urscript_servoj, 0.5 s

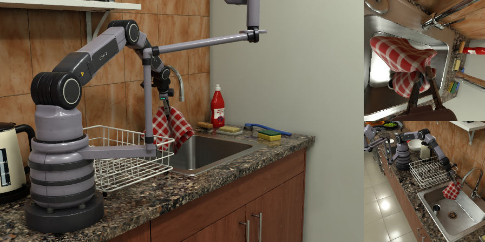R joints 29 61 65 21 21 59, 610 -312 1092, 55 -16 -82, 79 -21 57, 6. Camera -1107 -223 1381, 98 -8 -19, -9 -100 -2
servoj([0.5104, 1.0722, 1.1286, 0.3681, 0.3707, 1.0224])
rq_move(238)

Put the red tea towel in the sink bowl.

servoj([0.5008, 1.3185, 0.9893, 0.3632, 0.3287, 1.0169])
